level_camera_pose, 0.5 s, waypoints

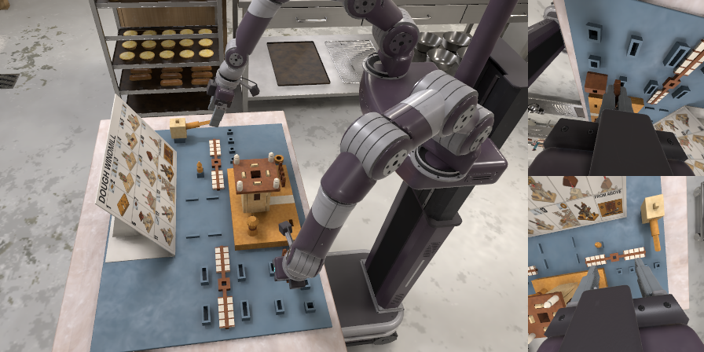R -120 797 966, -33 94 -4, -14 0 99, 66. L 103 900 483, -5 94 35, -99 0 -14, 9. Base. Camera 1914, 3 74 67, 100 -5 0
R470699492467594496486500599066 L526725371495594535401500486009 B500500500

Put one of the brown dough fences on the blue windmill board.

R489694469475597497486500599066 L523731352495594534401500486000
